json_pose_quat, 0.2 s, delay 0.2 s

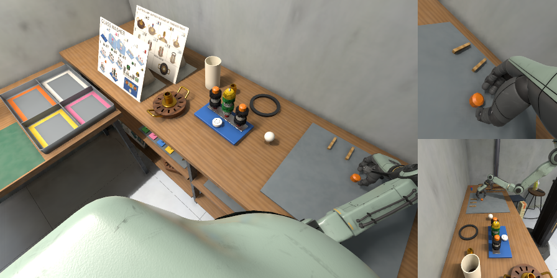R 723 -192 50, -1 0 -100, 98 18 -1, 43, tips 19 25 148, 31 87 150, 8 87 150, -13 48 80. Base. Camera 84 48 767, 42 38 -82, 67 -74 0
{"arm": {"position": [0.723, -0.192, 0.050], "rotation": [0.002, -0.639, -0.770, 0.002], "gripper": 0.043, "thumb": [0.019, 0.025, 0.148], "index": [0.031, 0.087, 0.150], "middle": [0.008, 0.087, 0.150], "ring": [-0.013, 0.048, 0.080]}, "base": [0.000, 0.000, 0.000]}

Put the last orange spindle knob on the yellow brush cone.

{"arm": {"position": [0.720, -0.182, 0.028], "rotation": [0.002, -0.638, -0.770, 0.002], "gripper": 0.033, "thumb": [0.020, 0.031, 0.149], "index": [0.031, 0.082, 0.150], "middle": [0.008, 0.081, 0.150], "ring": [-0.013, 0.048, 0.081]}}
